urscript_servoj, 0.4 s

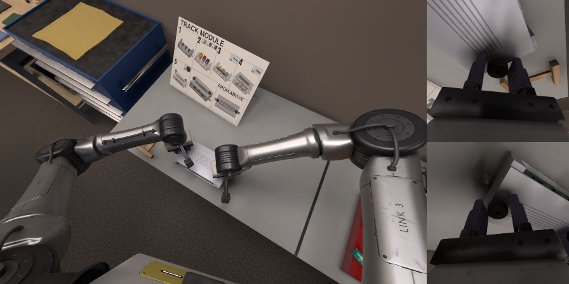R joints 86 11 -121 115 -108 64 -93, 345 4 79, 0 0 -100, -38 92 0, 38. L joints 39 44 -62 119 54 -97 95, 401 193 76, 0 1 -100, -52 86 0, 39. Torso joints 438. Base. Head 14 69. Camera 214 14 711, 35 9 -93, 25 -97 0
servoj([1.5035, 0.1858, -2.1056, 1.9996, -1.8834, 1.1125, -1.6257]) # right
rq_move(151) # right
servoj([0.6836, 0.7625, -1.0870, 2.0713, 0.9449, -1.6853, 1.6590]) # left
rq_move(151) # left
set_torso([0.438])
set_base([0.000, 0.000, 0.0000])
set_head([0.2508, 1.1996])

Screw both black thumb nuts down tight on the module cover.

servoj([1.5903, 0.1285, -2.2032, 1.9993, -1.8467, 0.9965, -2.4636]) # right
rq_move(187) # right
servoj([0.5582, 0.7024, -0.9213, 2.0671, 0.8810, -1.7833, 2.4667]) # left
rq_move(186) # left
set_base([0.000, 0.000, -0.0003])
